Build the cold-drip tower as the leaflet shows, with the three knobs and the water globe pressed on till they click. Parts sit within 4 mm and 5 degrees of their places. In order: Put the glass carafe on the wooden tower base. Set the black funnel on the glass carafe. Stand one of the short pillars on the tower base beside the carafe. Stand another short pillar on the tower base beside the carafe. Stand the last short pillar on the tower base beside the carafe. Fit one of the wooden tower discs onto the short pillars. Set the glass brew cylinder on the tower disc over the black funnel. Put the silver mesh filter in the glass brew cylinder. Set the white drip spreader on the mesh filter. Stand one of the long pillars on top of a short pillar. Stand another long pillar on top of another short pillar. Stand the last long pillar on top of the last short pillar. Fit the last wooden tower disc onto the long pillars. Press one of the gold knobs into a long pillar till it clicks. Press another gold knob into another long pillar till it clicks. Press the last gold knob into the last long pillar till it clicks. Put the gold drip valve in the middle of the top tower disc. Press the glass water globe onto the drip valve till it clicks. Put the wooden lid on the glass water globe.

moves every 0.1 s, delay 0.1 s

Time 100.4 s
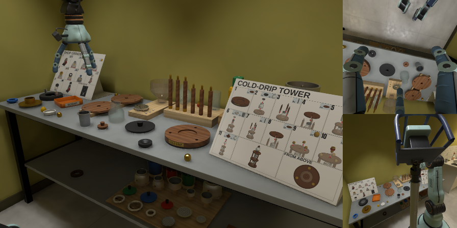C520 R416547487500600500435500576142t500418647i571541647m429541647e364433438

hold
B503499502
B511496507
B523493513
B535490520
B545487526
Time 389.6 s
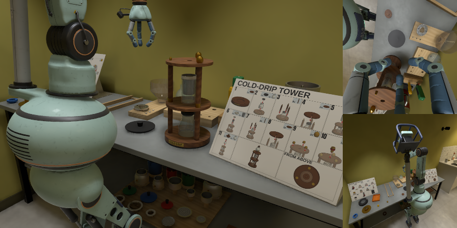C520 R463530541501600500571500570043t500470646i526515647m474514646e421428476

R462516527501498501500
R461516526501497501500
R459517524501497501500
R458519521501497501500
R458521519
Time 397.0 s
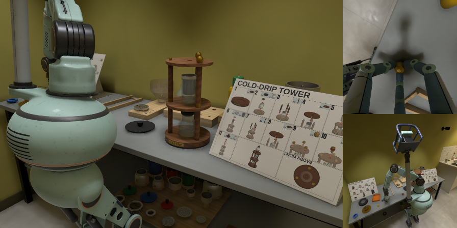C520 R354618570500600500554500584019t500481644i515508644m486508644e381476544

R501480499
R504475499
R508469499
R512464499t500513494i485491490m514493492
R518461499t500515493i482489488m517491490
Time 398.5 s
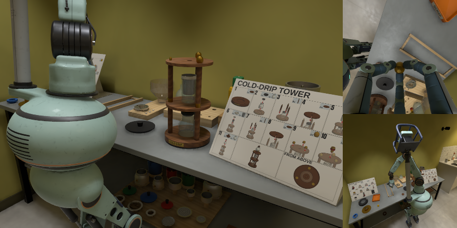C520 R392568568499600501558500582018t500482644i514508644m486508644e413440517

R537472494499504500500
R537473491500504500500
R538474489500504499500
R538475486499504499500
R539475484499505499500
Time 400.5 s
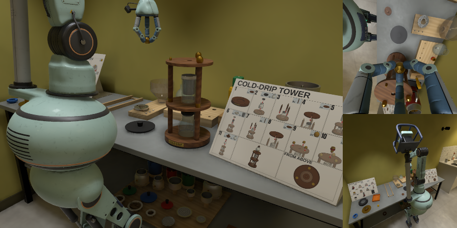C520 R477524528499600501581500558018t500482644i514508644m486507644e417428474

R529501471499502499500
R526501473499502499500
R523502476499502499500
R520503479i479486485m520490487
R518503481499501499500
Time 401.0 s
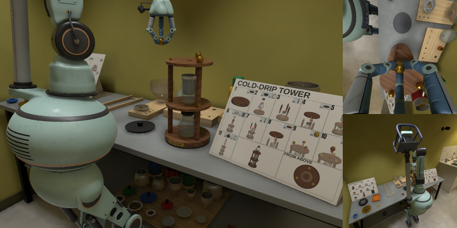C520 R489525515499600501583500556018t500482644i514508644m486507644e418428477

R515505483
R512506487
R509506490
R506507493
R504507495
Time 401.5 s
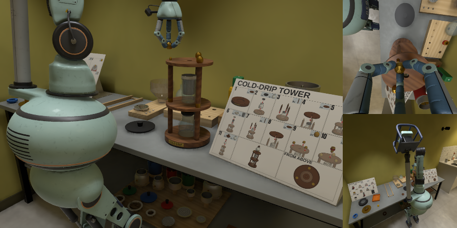C520 R496528507500600500583500555018t500482644i515506644m487509644e422428480

R503506497i478490486m519487488
R502505498
R501505499
R500505500
R500505500
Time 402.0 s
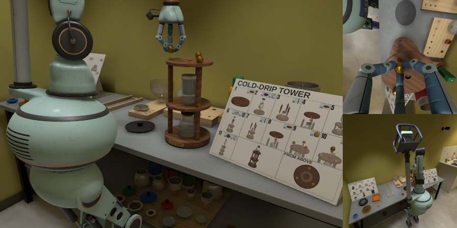C520 R497531506500600500583500555018t500482644i515507644m486508644e424429481

R500504500
Ri478490486m519487487
hold
hold
R500500500500500501500
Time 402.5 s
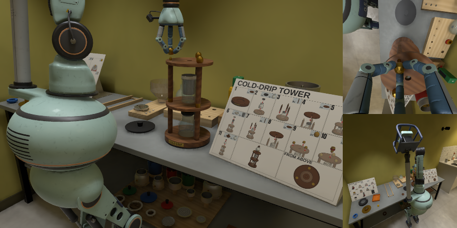C520 R497532506500600500583500555018t500482644i514507644m486508644e424429481

R500501500500500502500
R500502500499501503500
R500502500499500504500
R500503501499500503500
R500503500
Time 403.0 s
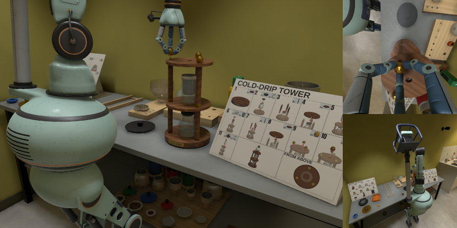C520 R497533506495600499583505555018t500482644i514507644m486508644e427429482

R500503500
R500503500
R500504500
R500504500
R500503499
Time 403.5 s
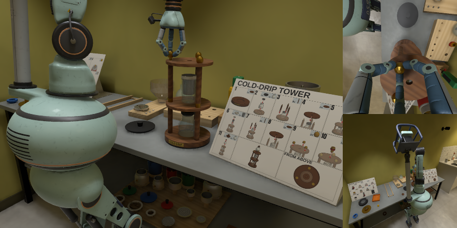C520 R497535506495600498584505555018t500482644i514507644m486508644e429429483

R500503499
R500504500i478490486m520487486
R500504501
hold
R500501500
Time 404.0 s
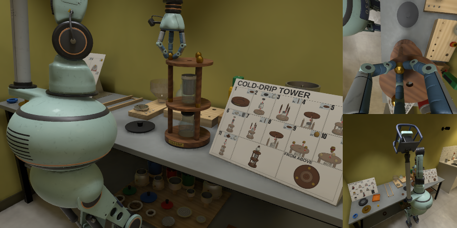C520 R497537506495600498584505555017t500482644i514508644m486508644e430429483

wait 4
R500501501
R500502501
R500502500
R500503499
hold
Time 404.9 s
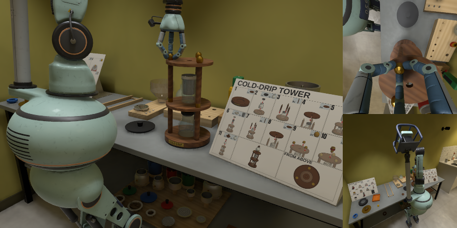C520 R497538506495600498584505555017t500482644i514508643m485507644e430429483

R500503500
R500504500
R500505500
R500505500
R500506500i479491487m521488486
hold
R500506500
Rt500516492i480491489m522488486
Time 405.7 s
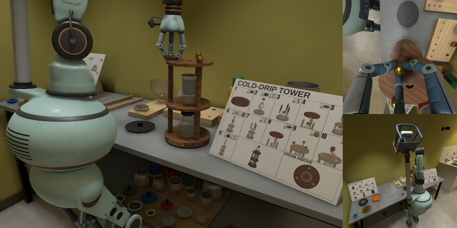C520 R497538506495600498584505555017t500483643i513507642m484507643e431430484

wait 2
R500503500
R500501500
R500500500
R500499500i481492488m523489485
R500499500
R500498500
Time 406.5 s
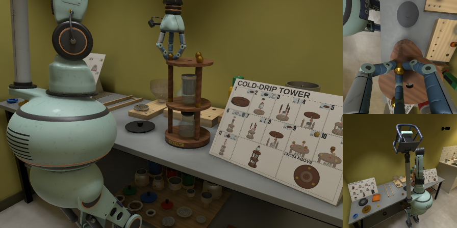C520 R497538506495600498584505555017t500483644i513507643m484507644e430430484

hold
R500498500
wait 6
Rt500512494i485494492m518491490
Rt500504498i495498498m507497497
Rt500499500i501500500m499500500
Rt500497500i502501500m498501500
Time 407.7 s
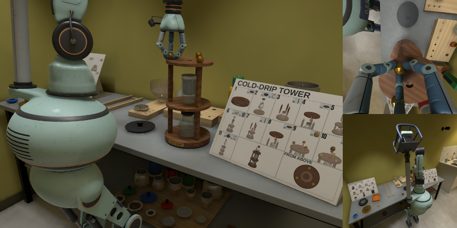C520 R497538506495600498584505555019t500482644i514508644m484508644e430429483

Rt500496500i504502500m496502500
Rt500491501i509506501m493505501
Rt500491502i510506502m493505502
Rt500494502
Rm497502501
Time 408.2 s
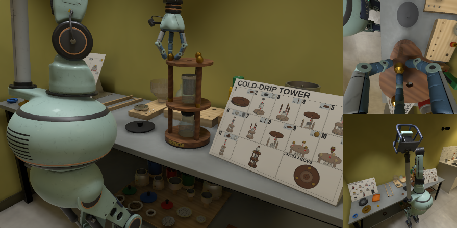C520 R497537506495600498584505555036t500473645i522513645m477512646e430429483

Ri501501501
R500499499m499501500
R500496499i500500501
R499492500t500499500
R500488501
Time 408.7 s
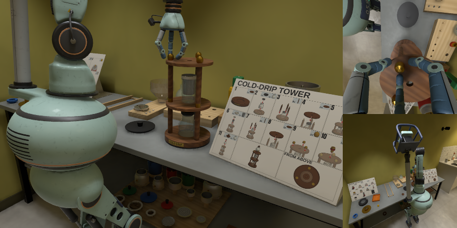C520 R497536506495600498584505555043t500471646i526515647m474515646e429429483

R501484501
R500482500
R499482500
R499484500
R499487499
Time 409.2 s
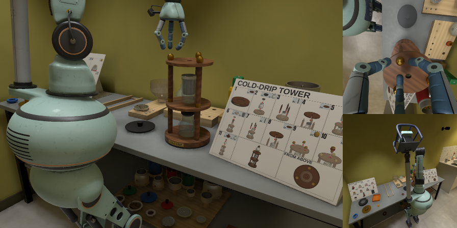C520 R497527506495600498584505555044t500470646i526515647m474515646e425429481

R500492499
hold
hold
hold
R500500502500499500500
R501500505500498500500
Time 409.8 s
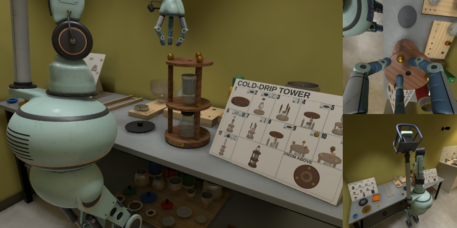C520 R497525506495600498584505555044t500470646i526515647m474515646e424429481

R503500508500497500500
R504500509500496500500
R505500511500494500500
R505500513500492500500
R505500515500491500500
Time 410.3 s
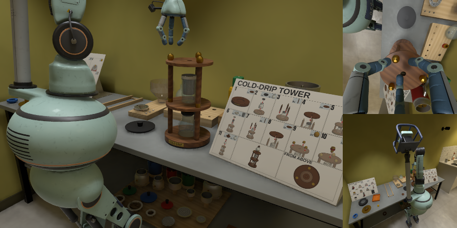C520 R498524510495600498580505560044t500470646i526515647m474515646e427429482

R506499516500490500500
R506499516500489499500
R507499516500488499500
R507500516501487500500
R507500516501487500500
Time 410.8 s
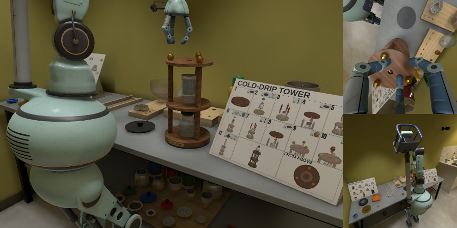C520 R501524519496600496566506575044t500470646i526515647m474515646e431430485

R506501515500487499500
R506501515500486499500
R506502516500485500500
R506503515500485500500
R507504515501484499500
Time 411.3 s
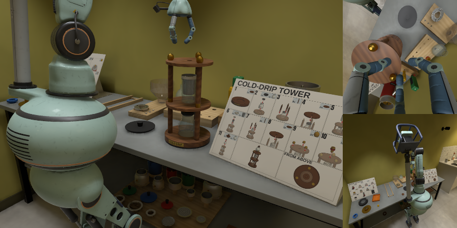C520 R505525527497600495544505590044t500470646i526515647m474515646e437431489

R507504514501484499500
R507504514500484499500
R507505514500484499500
R507506514501483500500
R507506514501483500500i501501500
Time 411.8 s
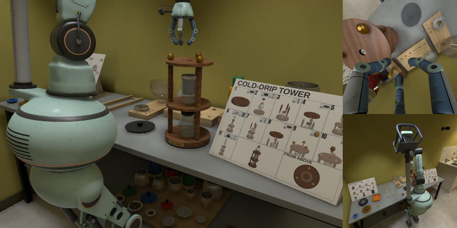C520 R509527536500600495515505599044t500470646i526515647m474515646e441433493

R507507513500483499500
R506508513500483499500
R506509513501483499500
R507510513501483500500
R507510513501482500500
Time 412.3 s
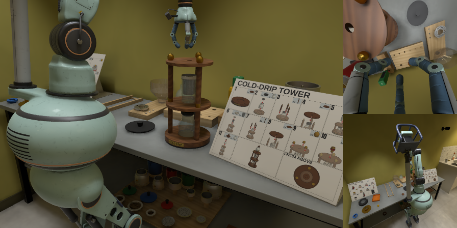C520 R512531543502600496482504598045t500470646i526516647m474515646e446436497

R507510512501483499500
R507510511501483499500
R508510511500483499500
R508510511500483499500
R507511511501483500500
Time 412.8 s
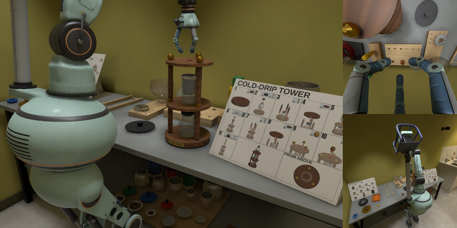C520 R516536550504600498451504587045t500470646i526516647m474515646e451439502

R507512511501484500500
R507512511501485500500
R507511511501485500500
R508512511501484499500
R507512510501485499500
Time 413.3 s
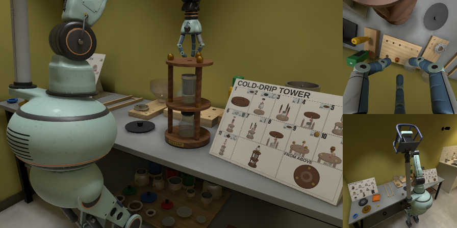C520 R521543556504600500425503566045t500470646i526516647m474515646e457444507

R507511510500486500500
R507511511500486500500
R507512511501487500500
R507511511501488500500
R507511510501488500500
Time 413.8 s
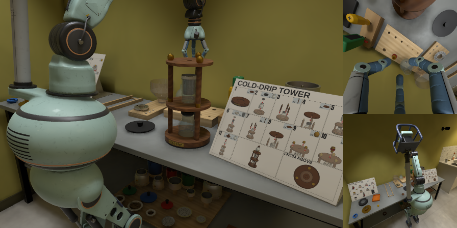C520 R525550562503600502410502544045t500470646i526516647m474515646e462449512

R507511509501489500500
R506509508501491499500
R505509507500493499500
R504508506500494500500t500499500m499501500
R504507506500494500500
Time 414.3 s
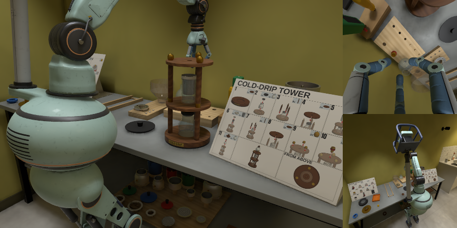C520 R528555566503600503404502529045t500470646i526516647m474515646e465453515

R504506505501495500500
R503505505501497500500
R503504504500497500500
R502504504500497500500
R502503504500498500500
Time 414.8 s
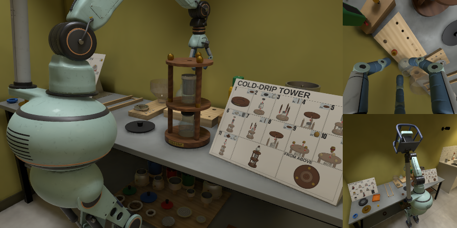C520 R530558569503600504402502520046t500469646i526516647m473516646e468457517

R501502502
hold
R500500500
hold
hold
R501504502
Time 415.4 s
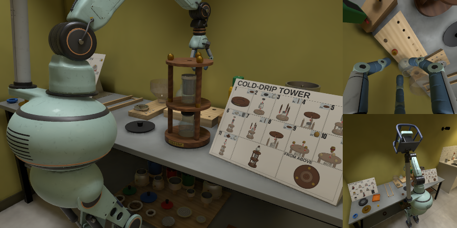C520 R530559570503600504402502519046t500469646i526516647m473516646e469458518

R502508505
R503512508
R505515511
R506520513
R507525515
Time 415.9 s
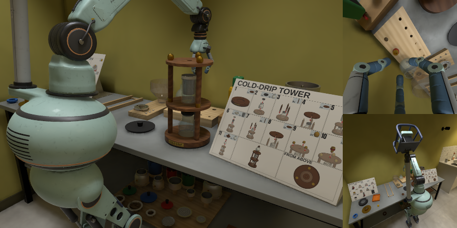C520 R532565574502600504402502519046t500469646i527516647m473516646e471462521

R507529516
R507530515
R505529512
R504527509
R502525506
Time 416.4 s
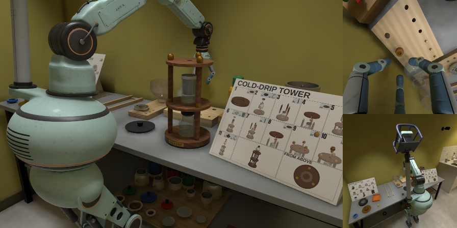C520 R535580582502600503402501519046t500469646i527516647m473516646e477475528

R501523504
R500519503
R500517503
R500515502
R500513501
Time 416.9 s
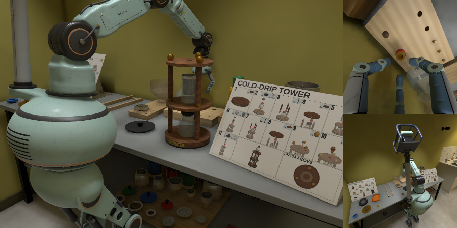C520 R535592584502600504402502519046t500469646i527516647m473516646e479483531

R500510501
R500508500
R500507500
R500506500
R500506501
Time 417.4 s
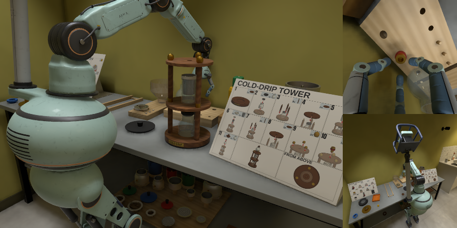C520 R535597584503600504402502519046t500469646i527516647m473516646e480487532

R500506501
hold
hold
hold
R500501500
R501503499
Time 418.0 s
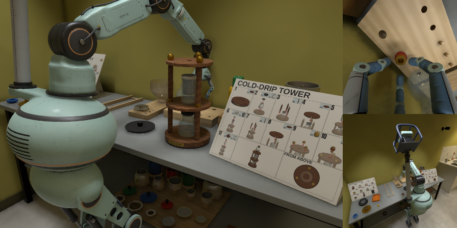C520 R535598585503600504402502519046t500469646i527516647m473516646e481488533

R501505499t500501500m501500500
R500506500
R500506500
R500505500t500502500i496498499m503498500
R500505499t500501500i499499500m500499500
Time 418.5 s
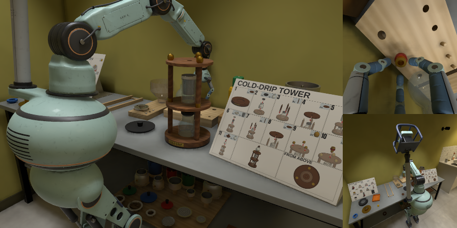C520 R536601584503600504402502519045t500470646i526516647m474516646e481490533

R499506499
R499506499m499500500
R500506500
R500506500m501500500
R500505500
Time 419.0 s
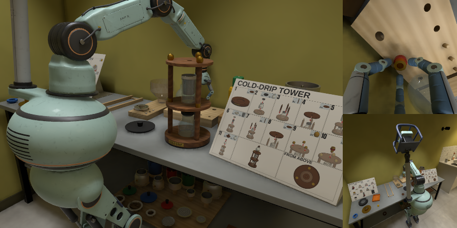C520 R535604584502600504402502519043t500471646i525515647m474515646e482491533

R500504500
R500504500
R500504500
R500503500
hold
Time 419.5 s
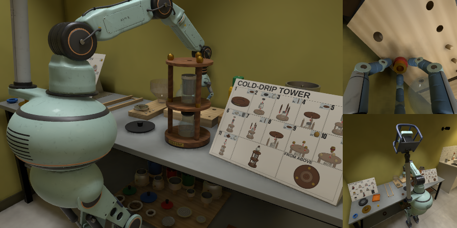C520 R535607584503600504402502519042t500471646i525515647m475515646e482493534

hold
Ri499499500
Rt500504499i494497498m505497498
Rt500502500i498499500m502499500
Rt500504499i494497498m505497498
Rt500503501i497498501m502499501
Rt500509501m507496501
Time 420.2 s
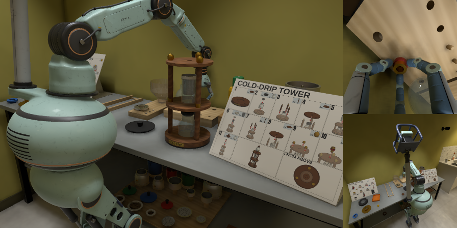C520 R535607584503600504402502519036t500474646i522513646m478513646e482493534

Rt500502500i501500500m499500501
Rt500501498i496497497m503498498
Rt500500498i494497497m503498497
Rt500505499i492495498m506496498
Rt500505499m506497498
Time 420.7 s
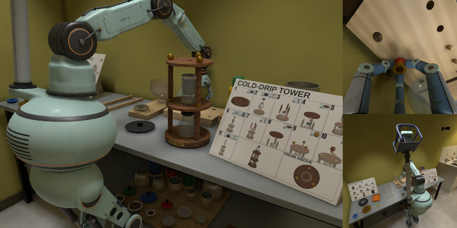C520 R535607584503600504402502519026t500478646i518510645m482510645e482493534

Rt500506499i492496498m507497498
Rt500506498i492495497m509496497
Rt500507497i490494496m510495496
Rt500508496i489494495m511494495
Rt500509496i488493494m512493494
Rt500509496i487492494m513493494
Rt500510496i486492493m514492493
R501499501t500511495i485491492m515492492
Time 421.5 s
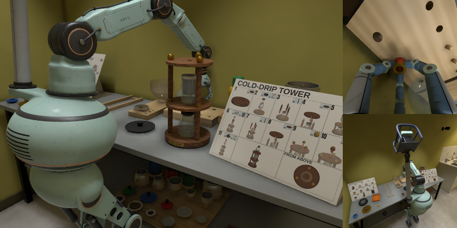C520 R535606584502600504402502519024t500480646i517510646m483510646e482493534

R501497501
R501494501
R500491501i483492492m513491493
R500488500
R500486500
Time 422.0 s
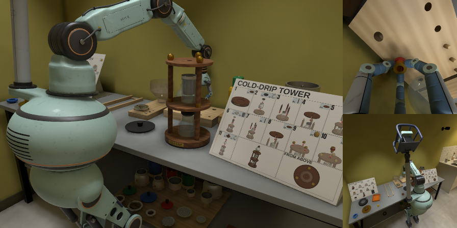C520 R535604584502600504402502519024t500480646i518509646m484511645e482491534

R500485500i482493491m512490493
R500484500
R501483500
R501484500
R500490500
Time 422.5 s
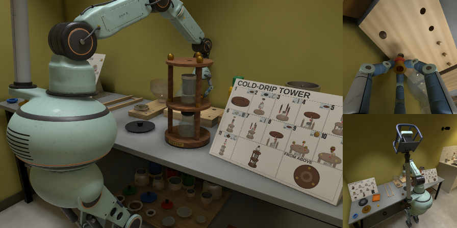C520 R535596584503600504402502519023t500480646i517509646m483510645e480486532

R500496500
hold
hold
R500496499
R499491498
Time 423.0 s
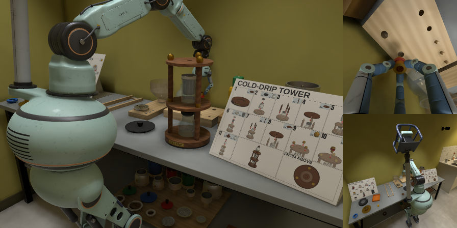C520 R535593584503600504402502519023t500480646i517509646m483510645e480484531

R498486497
R498483496
R497478494
R496475491
R495474488
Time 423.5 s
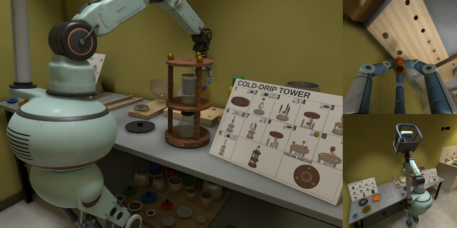C520 R534584581503600504402502519023t500480646i517509646m483510645e478478529

R495474486
R496474486
R497474486
R497473485
R496472484
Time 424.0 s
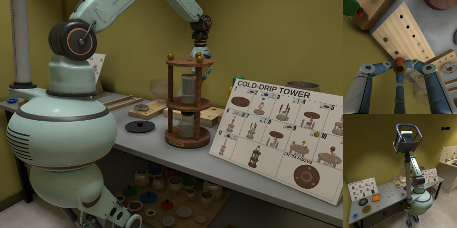C520 R532569573503600504402502519023t500480646i517509646m483510645e472463521

R495473484500503500500
R496473483500506500500
R497474483499508500500
R497474484499510500500
R495474483500511501500
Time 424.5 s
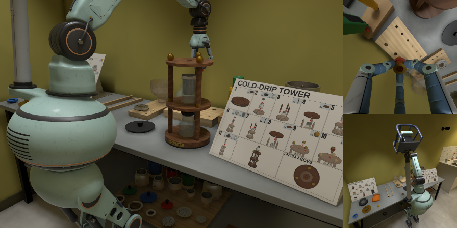C520 R530555565504600504404503528023t500480646i517509646m483510645e467455515

R495474482500511501500
R495474482500513500500i482493490m512490493
R494473483499514500500
R495474483499514500500
R496474482500514500500
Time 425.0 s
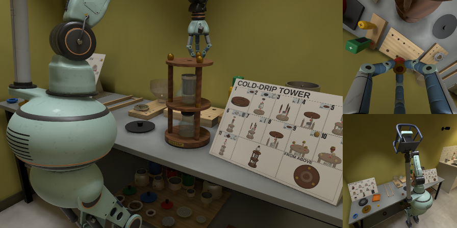C520 R527540554505600503415502553023t500480646i516510646m482509646e459444506

R496474482500515501500
R495473483500516501500
R496473484499516500500
R496474484499516500500t500510496i484491491m514492493
R495475483500516500500
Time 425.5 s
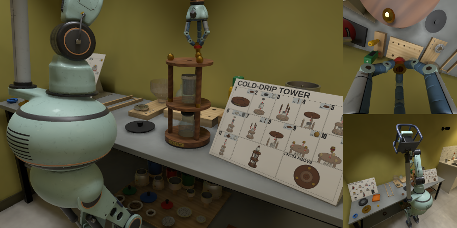C520 R525527546505600502432502573023t500480646i516510646m482509646e453439500

R495476481500516500500
R495479478500516500500
R494483477499515501500
R493485474499516501500
R492489473500515500500
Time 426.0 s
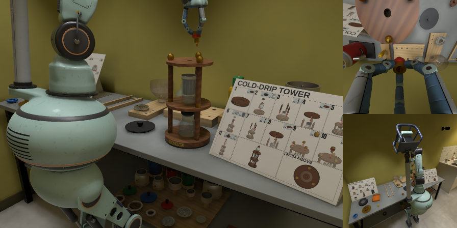C520 R522515534505600500457502590023t500480646i516510646m482509646e445435493

R491494471500515500500
R491497470499514500500
R491498471499513500500
R491499472500512500500
R492501475500510500500
